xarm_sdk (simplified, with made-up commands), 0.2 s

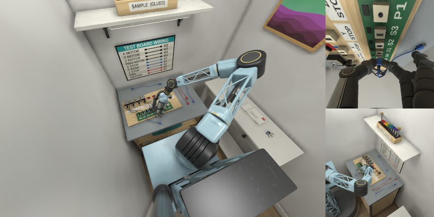R 535 43 78, -2 61 -80, -100 -1 2, 10, tips 0 -20 175, 30 95 177, 0 14 176, -30 107 171. Base. Camera 5 177 901, 50 -20 -84, -37 -93 0
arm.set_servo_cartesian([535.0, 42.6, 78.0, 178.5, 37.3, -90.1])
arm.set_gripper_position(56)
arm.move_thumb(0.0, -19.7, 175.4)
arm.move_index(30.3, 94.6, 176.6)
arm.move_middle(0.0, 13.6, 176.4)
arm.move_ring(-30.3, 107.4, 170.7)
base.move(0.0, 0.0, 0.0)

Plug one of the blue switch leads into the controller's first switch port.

arm.set_servo_cartesian([535.3, 40.3, 76.0, 178.8, 37.8, -89.9])
arm.set_gripper_position(0)
arm.move_thumb(0.0, -12.1, 172.7)
arm.move_index(30.3, 94.5, 176.7)
arm.move_middle(0.0, 5.2, 173.2)
arm.move_ring(-30.3, 107.5, 170.8)
base.move(0.1, 0.0, 0.0)
